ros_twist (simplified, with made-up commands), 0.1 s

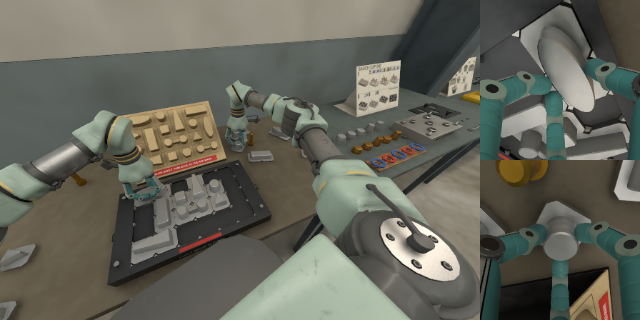R 628 -384 11, 0 0 -100, -58 81 0, 32, tips 0 -23 148, 21 12 148, -21 12 148. L 527 33 40, -4 2 -100, 98 -17 -4, 29, tips 0 36 147, 10 -13 142, -9 -13 142. Base. Camera 97 -47 491, 61 -40 -69, -55 -84 0

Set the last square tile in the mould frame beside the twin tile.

right_twist: {linear: {x: 0.000, y: 0.000, z: 0.000}, angular: {x: 0.00, y: 0.00, z: 0.00}}
right_gripper: {position: 0.016}
right_thumb: {thumb_x: 0.000, thumb_y: 0.113, thumb_z: -0.065}
right_index: {index_x: -0.142, index_y: -0.081, index_z: -0.093}
right_middle: {middle_x: 0.152, middle_y: -0.089, middle_z: -0.094}
left_twist: {linear: {x: -0.001, y: 0.038, z: 0.097}, angular: {x: 0.01, y: 0.02, z: 0.09}}
left_gripper: {position: 0.036}
left_thumb: {thumb_x: 0.000, thumb_y: 0.021, thumb_z: -0.009}
left_index: {index_x: 0.008, index_y: -0.011, index_z: 0.001}
left_middle: {middle_x: -0.008, middle_y: -0.011, middle_z: 0.001}
cmd_vel: {linear: {x: 0.000, y: 0.000}, angular: {z: 0.00}}
